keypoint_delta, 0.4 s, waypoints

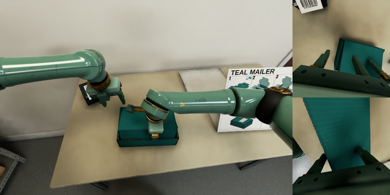R 29 501 270, -1 98 21, -4 -21 98, 97. L -134 439 342, 14 98 10, 99 -15 6, 70. Base. Head 0 50. Camera 610, 0 77 64, 100 0 0

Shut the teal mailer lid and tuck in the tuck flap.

R501502506500495486500513480 L500500500 B500500500
